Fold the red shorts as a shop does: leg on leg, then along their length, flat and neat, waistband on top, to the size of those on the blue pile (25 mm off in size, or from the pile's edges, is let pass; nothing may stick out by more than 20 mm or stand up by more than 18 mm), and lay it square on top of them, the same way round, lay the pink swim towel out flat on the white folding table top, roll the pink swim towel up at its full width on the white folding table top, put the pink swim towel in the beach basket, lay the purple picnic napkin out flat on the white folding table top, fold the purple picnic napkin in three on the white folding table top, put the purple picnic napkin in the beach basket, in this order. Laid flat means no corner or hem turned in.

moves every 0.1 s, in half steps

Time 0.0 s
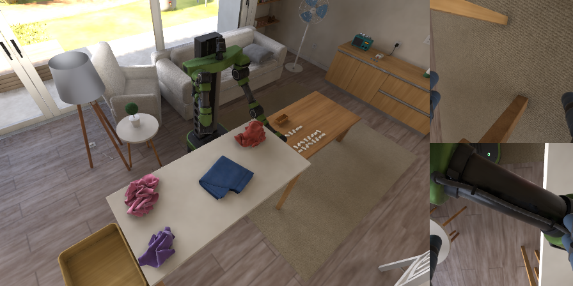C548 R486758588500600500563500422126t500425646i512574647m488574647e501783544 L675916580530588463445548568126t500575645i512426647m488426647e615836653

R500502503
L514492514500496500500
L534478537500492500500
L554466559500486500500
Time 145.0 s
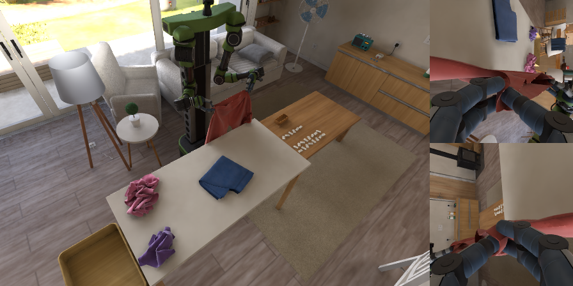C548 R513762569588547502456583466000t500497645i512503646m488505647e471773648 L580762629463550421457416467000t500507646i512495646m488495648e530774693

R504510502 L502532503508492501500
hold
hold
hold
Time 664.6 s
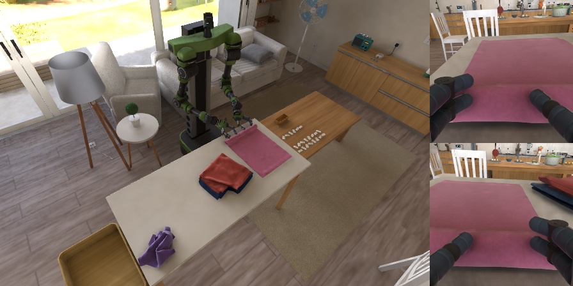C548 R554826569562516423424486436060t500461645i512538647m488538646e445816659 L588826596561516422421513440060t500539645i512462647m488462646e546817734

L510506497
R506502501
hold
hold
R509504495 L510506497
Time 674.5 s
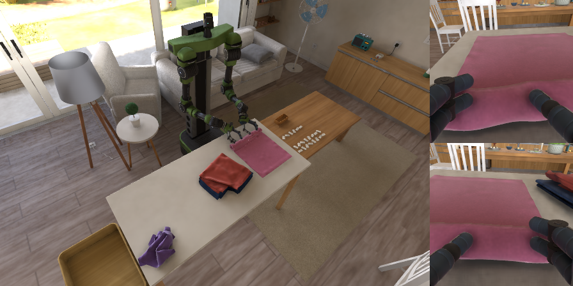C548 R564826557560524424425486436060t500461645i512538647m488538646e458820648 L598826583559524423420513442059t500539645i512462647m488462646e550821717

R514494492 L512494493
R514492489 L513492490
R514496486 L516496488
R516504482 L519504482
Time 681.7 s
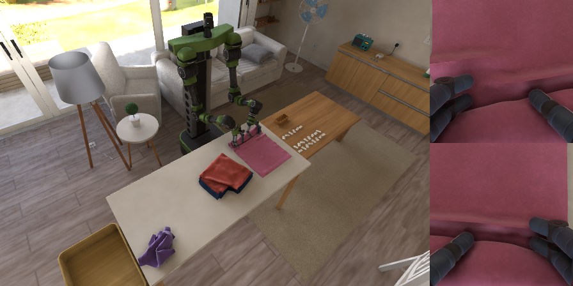C548 R569831551532586461435490425059t500461646i512538647m488538646e488817618 L602831578530586459412509453059t500538645i512462647m488462646e567817682

R488510520 L488512520503502500500
R491510515 L491512515
Rt500498500
hold
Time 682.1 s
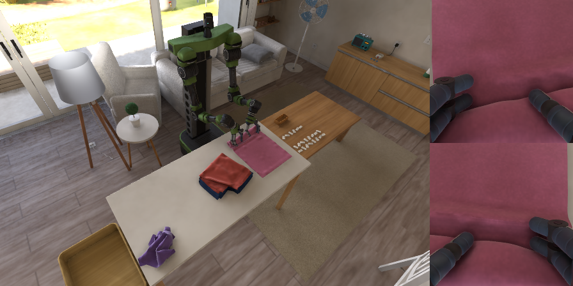C548 R567831554532586461435490425059t500461646i512538647m488538646e486817620 L600831581530586459412509454059t500539646i512462647m488462646e566817684

hold
Lt500502500
hold
Lt500503500
hold
R500512503 L499514506
R495512509t500498500 L496512511
R491512515 L491512515
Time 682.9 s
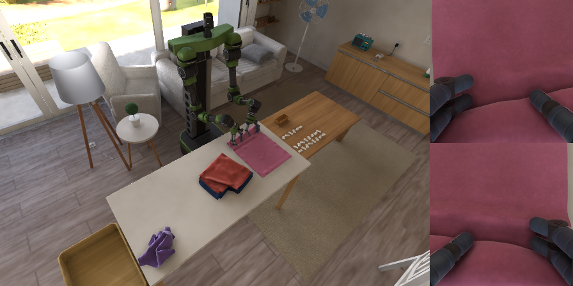C548 R566831554532586461435490425060t500461645i512538647m488538646e486818620 L599831582530586459412509454060t500539645i512462647m488462646e566817685

R488512517 L488512520
R488510520 L486512521
R486510521 L486512521
R486510518 L488514517
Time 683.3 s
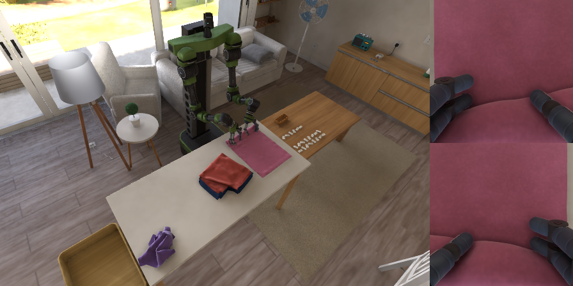C548 R564831557532586461435490425060t500461645i512538647m488538646e484818623 L597831584530586459412509454060t500539645i512462647m488462646e564818687

L493514513
hold
Rt500499500
R501512502
hold
R501510502 L501512502
R501506502 L501508502t500501501
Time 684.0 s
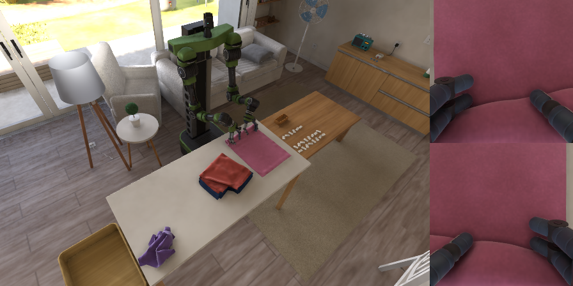C548 R563831558532586461435490425060t500461645i512538647m488538646e483819624 L596831585530586459412509454060t500540645i512462647m488462646e564819689

R501496502t500499501e494486499 L501498502m500501501e497484490
R503482500e494472499 L501484502e497470492
R503466500e494456499 L501468502e497454492
R503450500e495448497 L501452502t500501500m500500499e499446488
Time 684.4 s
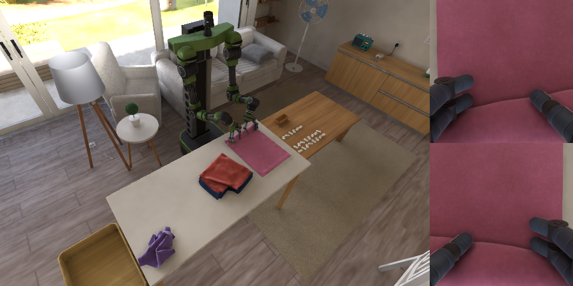C548 R563828558531587461435490425061t500460646i512538647m488538646e483815624 L596829586530587460412509454061t500540646i512462647m488462647e563815689

R503436500t500501500e498444494 L503438500m500500499e500442484
R503438500e498444494 L503438500t500499499e500440484
R503442500e496444495 L504442499e500442487
R503448500e495444497 L504448499e499442488
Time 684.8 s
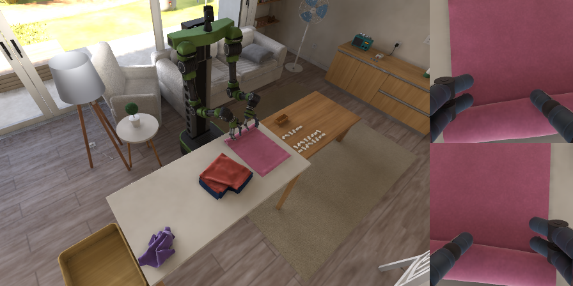C548 R563818558531587461435489425060t500461646i512538647m488538646e483806624 L596819586530587460412510454060t500540646i512462647m488463646e564806688

R503446500e495444497 L504448499e499442488
R503446500e495444497 L503448500e499442488
R504448499e493444498 L503450500e497442490
R504448499e493444498 L503448500e497442490
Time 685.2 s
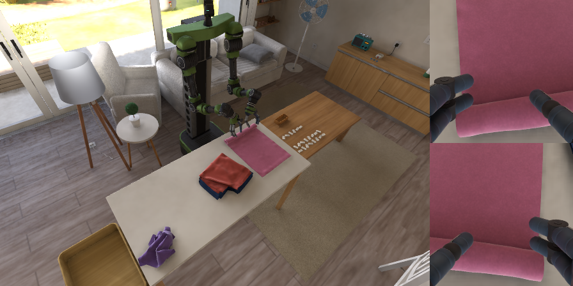C548 R563809558531587461435489425060t500461646i512538647m488538646e483797624 L596810586530587460412510454060t500539645i512462647m488462646e564797688

R504448499e493444498 L504448499e499442488
R503448500e493444498 L506448501e499442488
R503448500e493444498 L506448501e499442488
R503450500e493444498 L503450500e497442490
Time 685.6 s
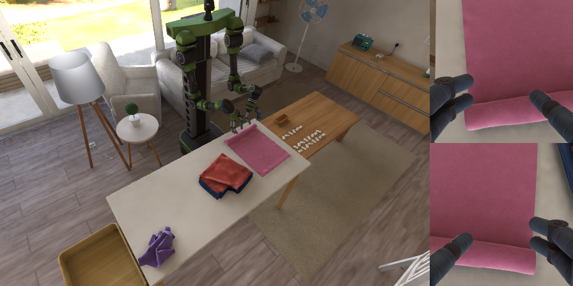C548 R563800558531587461435489425060t500461646i512538647m488538646e483788624 L596800586530587460412510454060t500539645i512462647m488462646e564788688

R503450500e493444498 L503450500e497442490
R503448500e493444498 L503448500e499442488
R503448500e493444498 L503448500e499442488
R504448499e493444498 L504448499e499442488
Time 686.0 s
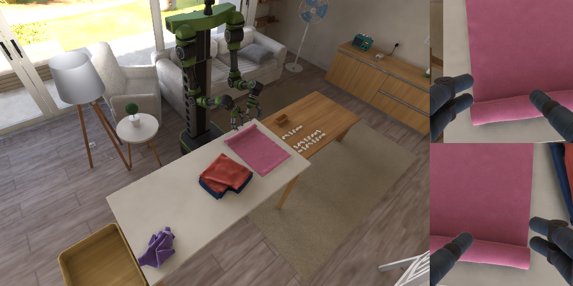C548 R563791558531587461435489425060t500461646i512538647m488538646e483779624 L596791586530587460412510454060t500539645i512462647m488462646e564779688

R504454499e492444499 L504454499e497442490
R504464499e490448500 L504464499e497446492
R503478500 L503478500
hold
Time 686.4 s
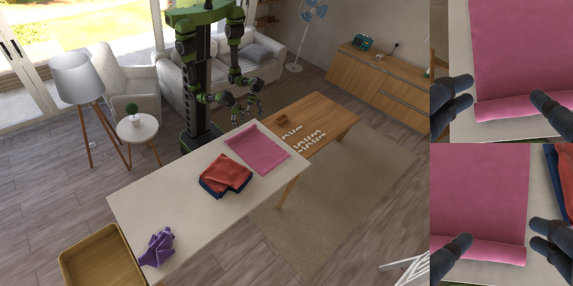C548 R563784558531587461435489425060t500461646i512538647m488538646e483771624 L596784586530587460412510454060t500539645i512462647m488462646e564771689

hold
hold
hold
B507500500
B519500500
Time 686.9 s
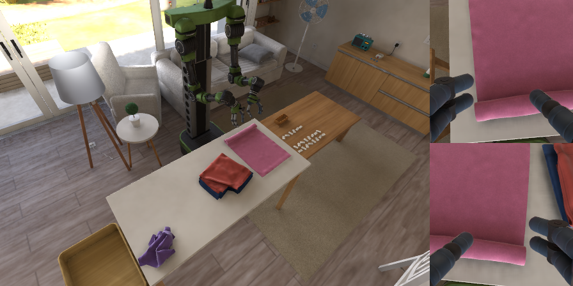C548 R563783558531587461435489425060t500461646i512538647m488538646e483771624 L596784585530587460412510454060t500539645i512462647m488462646e564770688

R506504495 B532500500
L511510491 B542500500
B547501500
B546501500
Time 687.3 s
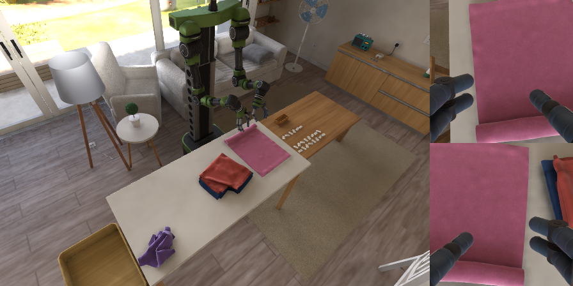C548 R574784545531587461435489425060t500461646i512538647m488538646e494770611 L607784572530587460412510454060t500539645i512462647m488462646e574770675

B538501500
B527501501
B513501501
hold
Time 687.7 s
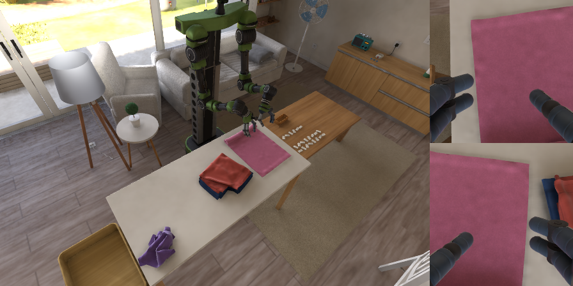C548 R582784535531587461435489424060t500461646i512538647m488538646e501771601 L615785562530587461412509454060t500539645i512462647m488462646e582770666

hold
hold
hold
hold
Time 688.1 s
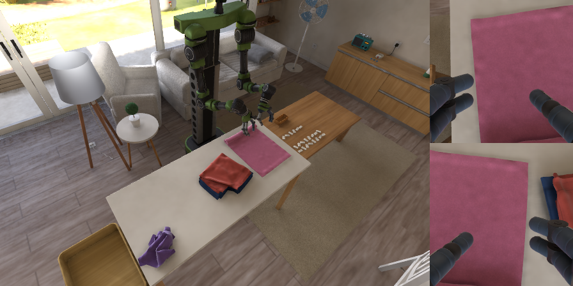C548 R581783537531587461435489425060t500461646i512538647m488538646e501771602 L614784564530587460412510454060t500539645i512462647m488462646e581770667

hold
hold
hold
hold
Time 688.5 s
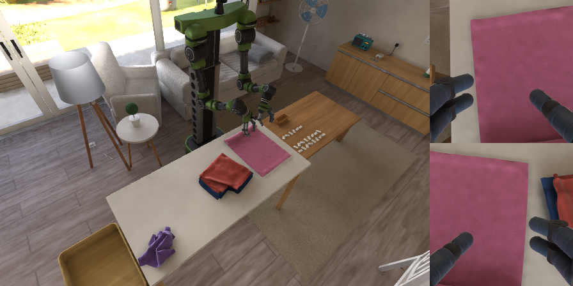C548 R581783536531587461435489425060t500461646i512538647m488538646e501771602 L614784563530587460412510454060t500539645i512462647m488462646e581770667

hold
hold
R497504502487492500500t500502499i500499499m500499500 L502504506497508487500t500498500i500501500m500501500
R491506505474486500500t500507499i500494499m500495500 L503506513493516475500t500493499i500505499m500505499
R485508507464478500500t500503499i500497500m500497500 L499508518493524465500t500497500i500502500m500502500
